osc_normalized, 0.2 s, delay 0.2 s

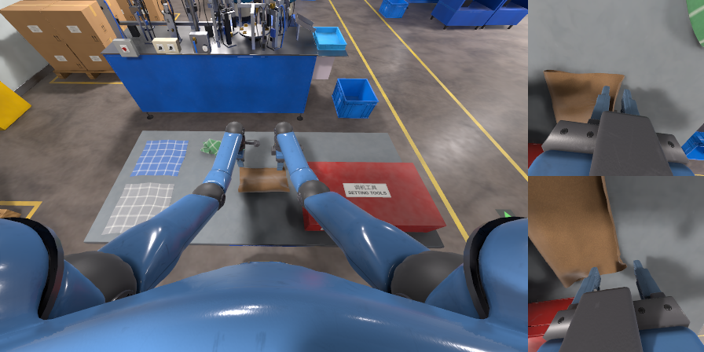R 648 -82 869, 0 0 -100, 100 -1 0, 62. L 650 118 870, 1 0 -100, 100 -5 1, 24. Base. Head 0 58. Camera 99 -1 1616, 53 0 -85, 0 -100 0

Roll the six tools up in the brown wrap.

[-0.111, 0.062, 0.030, 0.000, 0.000, 0.000, -0.99, -0.105, 0.174, 0.051, -0.002, -0.001, -0.066, 0.40, 0.000, 0.000, 0.000, 0.000, 0.000]
